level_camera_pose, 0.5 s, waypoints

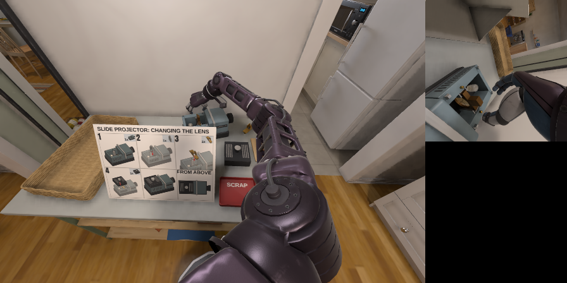R -74 446 613, -11 89 44, -97 0 -25, 47, tips 13 10 104, 20 69 105, 5 69 105, -8 34 55, -18 33 50. Base. Head -48 47. Camera 611, 0 74 67, 100 0 0
R482612403489589544403500475047t500500500i500500500m500500500r500500500l500500500 B500500500 E500500

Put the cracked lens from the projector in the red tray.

R482622403488589544403500474047i500501500
